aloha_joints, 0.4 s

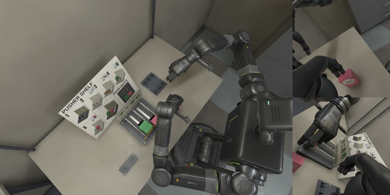R joints 98 71 -70 121 98 -57 -8, 459 -202 192, 24 10 -96, 52 82 22, 50, tips 15 14 124, 24 79 125, 6 79 125, -10 40 65, -21 39 60. L joints 81 16 -53 100 97 -90 -20, 392 -45 147, -8 1 -100, 22 98 -1, 49, tips 15 -15 124, 24 -79 125, 6 -79 125, -10 -40 66, -21 -39 60. Torso joints 204. Base. Camera 453 272 995, 13 -35 -93, -94 -35 0
[1.413, 0.272, -0.933, 1.742, 1.687, -1.574, -0.351, 0.51, 0.015, -0.015, 0.124, 0.024, -0.079, 0.125, 0.006, -0.079, 0.125, -0.010, -0.040, 0.066, -0.021, -0.039, 0.060, 1.711, 1.239, -1.220, 2.104, 1.715, -0.997, -0.138, 0.52, 0.015, 0.014, 0.124, 0.024, 0.079, 0.125, 0.006, 0.079, 0.125, -0.010, 0.040, 0.065, -0.021, 0.039, 0.060, 0.204, 0.000, 0.000, 0.000]

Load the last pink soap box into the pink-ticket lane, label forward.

[1.424, 0.099, -0.997, 1.546, 1.699, -1.595, -0.462, 0.52, 0.015, -0.014, 0.124, 0.024, -0.079, 0.125, 0.006, -0.079, 0.125, -0.010, -0.040, 0.066, -0.022, -0.040, 0.059, 1.672, 1.267, -1.228, 2.122, 1.496, -0.873, -0.110, 0.52, 0.015, 0.015, 0.124, 0.024, 0.079, 0.125, 0.006, 0.079, 0.125, -0.010, 0.040, 0.065, -0.021, 0.039, 0.059, 0.204, 0.000, 0.000, 0.000]
